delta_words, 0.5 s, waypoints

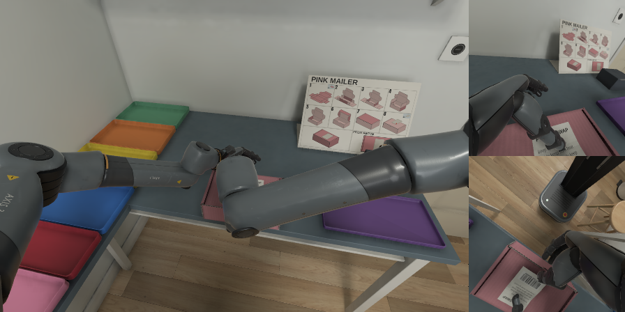R 37 500 350, 14 64 75, -11 77 -63, 24, tips 17 26 123, 25 67 124, 6 67 124, -14 68 121. L 64 531 533, 70 70 -14, -17 -3 -98, 96, tips 17 13 121, 29 -105 124, 6 -105 125, -18 -105 121. Base. Head 9 41. Camera 1396, 0 66 75, 100 0 0

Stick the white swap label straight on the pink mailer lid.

R left 2 down 9 near 6 tipaway 2 ccw 8 close 8t500504500i500497500m500496500r501494500 L left 2 up 3 near 2 tipaway 2 close 3t489491501i500500500m500500500r500500500 B500500500 E500500
